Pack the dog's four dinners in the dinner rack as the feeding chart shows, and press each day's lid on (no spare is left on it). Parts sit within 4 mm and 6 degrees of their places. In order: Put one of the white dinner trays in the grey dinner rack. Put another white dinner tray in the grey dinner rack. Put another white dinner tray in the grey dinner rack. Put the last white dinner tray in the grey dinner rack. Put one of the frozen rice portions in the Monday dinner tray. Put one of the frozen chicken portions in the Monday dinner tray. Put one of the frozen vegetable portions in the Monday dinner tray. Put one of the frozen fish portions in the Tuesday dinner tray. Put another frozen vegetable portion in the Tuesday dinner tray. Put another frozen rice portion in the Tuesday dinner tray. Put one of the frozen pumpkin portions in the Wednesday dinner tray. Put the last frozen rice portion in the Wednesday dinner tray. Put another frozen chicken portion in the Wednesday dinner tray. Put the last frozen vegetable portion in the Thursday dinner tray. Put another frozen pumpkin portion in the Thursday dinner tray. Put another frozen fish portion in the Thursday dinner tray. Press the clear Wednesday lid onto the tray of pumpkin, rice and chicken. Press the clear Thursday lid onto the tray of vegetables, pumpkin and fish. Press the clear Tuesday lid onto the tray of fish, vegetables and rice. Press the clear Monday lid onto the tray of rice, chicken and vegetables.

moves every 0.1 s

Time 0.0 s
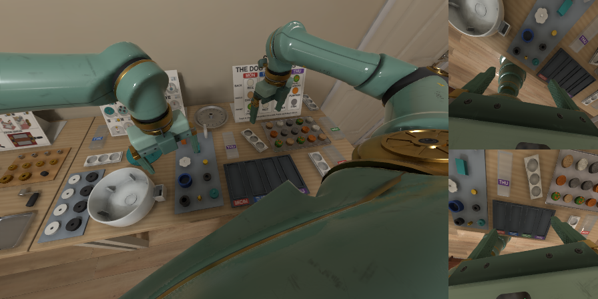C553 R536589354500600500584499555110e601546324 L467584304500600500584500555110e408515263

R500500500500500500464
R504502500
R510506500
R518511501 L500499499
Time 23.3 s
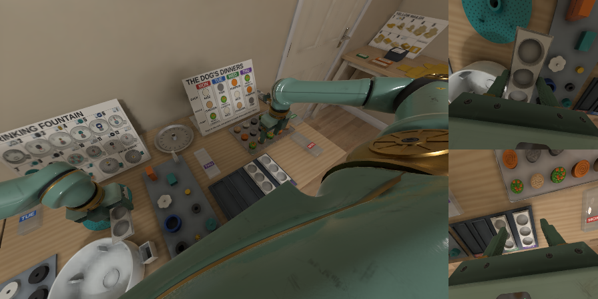C553 R547622356501600500583499555069e606548319 L421625281499600500590501544058e378537233

L551498510500526499500
L543499509500522500500
L531500506500516500500
L519500504500510499500
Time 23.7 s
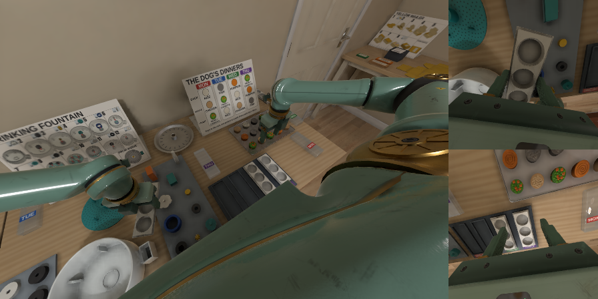C553 R547622356501600500583499555069e606548319 L439625284499600499599501513058e387537247

L509500502501505499500
hold
hold
hold
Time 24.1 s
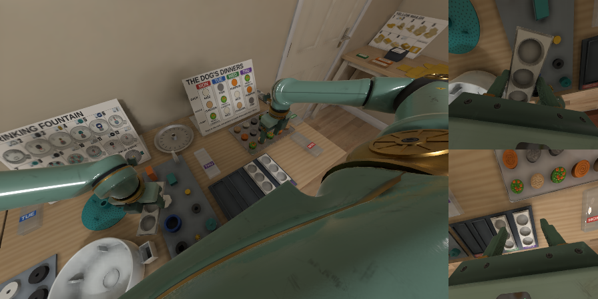C553 R547622356501600500583499555069e606548319 L442625285500600500600500508058e388537249

hold
B500498501
B499495503
B498491505
B497487508
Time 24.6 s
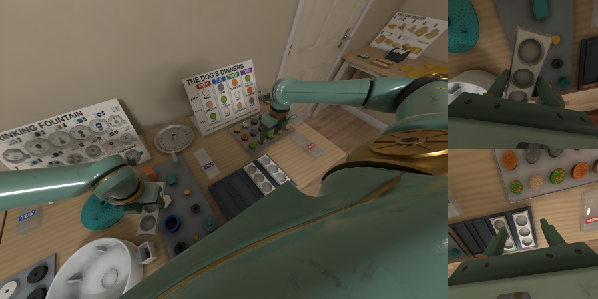C553 R548622356501600500583499555069e606548319 L442625285500600500600500508058e388537249

B496483510
B495479512
B494476514
B493472516
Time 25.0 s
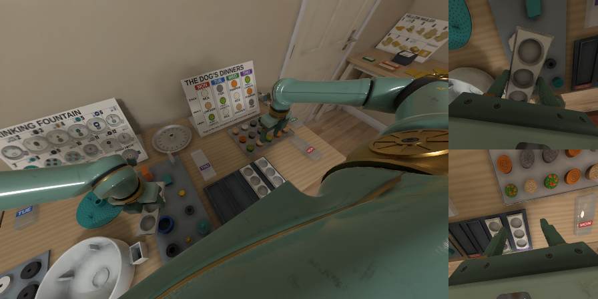C553 R548622356501600500583499555069e606548319 L442625285500600500600500508058e388537249

B493469518
B493466520
B492464521
B491461522
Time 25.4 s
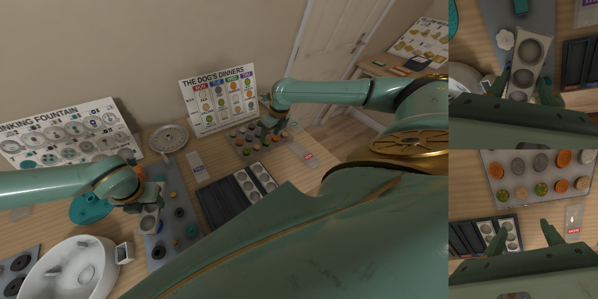C553 R548622356501600500583499555069e606548319 L442625285500600500600500508058e388537248

B491459524
B490457525
B490456526
B490455527
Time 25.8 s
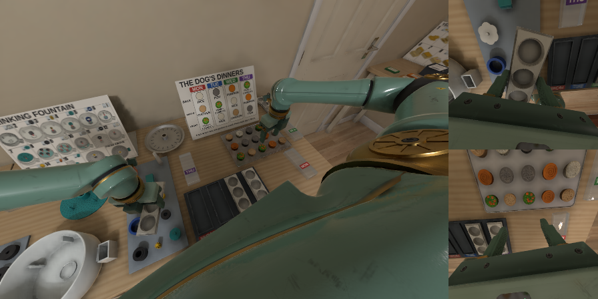C553 R547622356501600500583499555069e606548319 L442625285500600500600500508058e388537249

B490453527
B490453527
B490453527
B489453527
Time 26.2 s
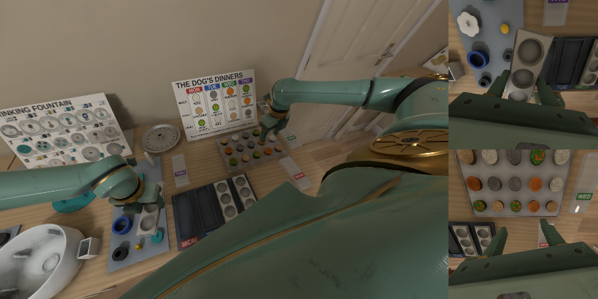C553 R547622356501600500583499555069e606548319 L441625285500600500600500508058e388537249

B489453527
B490454527
B490455526
B490456525
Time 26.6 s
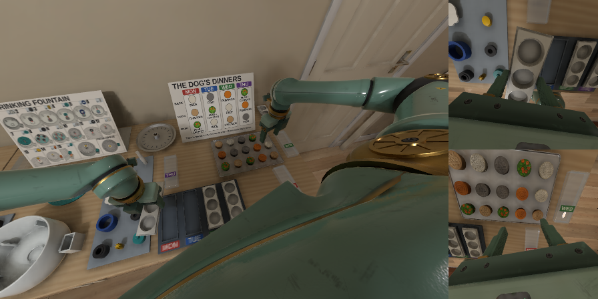C553 R547622356501600500583499555069e606548319 L441625285500600500600500508058e388537249

B491458525
B491460523
B492463522
B492466520
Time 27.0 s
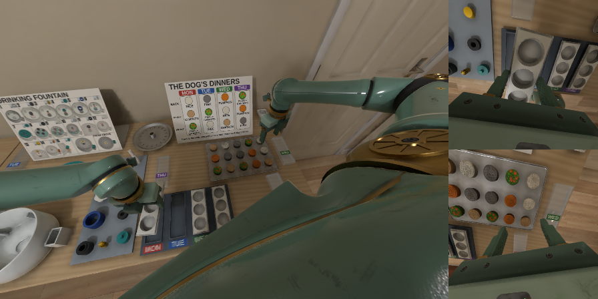C553 R547622356501600500583499555069e607548321 L442625285500600500600500508058e389537248

B493468518
B493471517
B494474515
B495478513
